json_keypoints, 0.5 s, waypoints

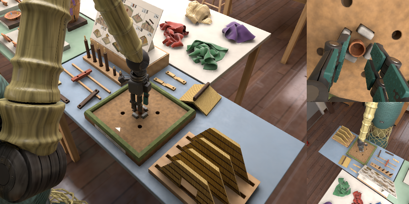R 593 -156 60, 0 0 -100, 100 5 0, 36. Base. Camera -41 -617 877, 59 37 -72, 53 -85 0
{"arm": {"points": [592.8, -155.6, 180.0, 564.6, -157.3, 60.0, 620.6, -154.3, 59.9]}, "base": [0.0, 0.0, 0.000]}

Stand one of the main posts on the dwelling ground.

{"arm": {"points": [591.6, -155.3, 385.9, 563.1, -157.1, 266.0, 619.1, -154.2, 265.8]}, "base": [-0.1, 0.0, 0.000]}
